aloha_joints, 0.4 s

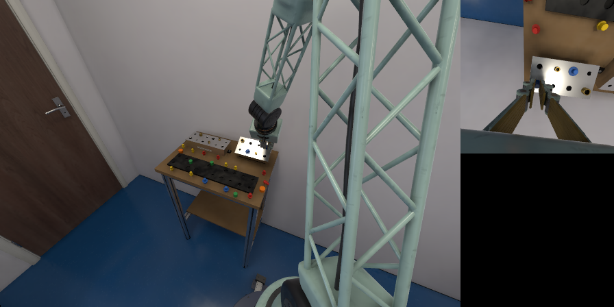R joints 14 22 136 -118 19 145, 658 -261 996, 41 -40 -82, 70 71 0, 11. Torso joints 82. Base. Head -21 39. Camera 60 179 1523, 72 -28 -63, -36 -93 0
[0.250, 0.392, 2.371, -2.066, 0.337, 2.538, 0.06, 0.082, 0.000, 0.000, 0.000, -0.367, 0.682]

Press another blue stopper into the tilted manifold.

[0.254, 0.402, 2.369, -2.091, 0.340, 2.561, 0.04, 0.082, 0.000, 0.000, 0.000, -0.365, 0.683]
